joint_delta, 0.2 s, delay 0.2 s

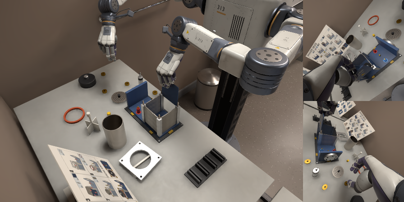R joints 10 91 -13 113 104 -52 -24, 459 -378 1098, 0 0 -100, 75 66 0, 28, tips 15 25 124, 23 69 125, 6 68 125, -10 41 66, -21 39 59. L joints 94 10 -92 115 67 -97 92, 416 -47 1104, -15 16 -97, -97 13 18, 0, tips 16 -41 124, 22 -55 123, 5 -53 121, -10 -40 66, -21 -39 59. Torso joints 808. Base. Camera 907 404 1678, -46 -53 -71, -73 68 -3

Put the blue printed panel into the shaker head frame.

R502503501500504499500501t500500500i500500500m499501500r500500500l500500500 L466497447496447535519500t501491497i500504498m500504498r500500500l500500500 T497
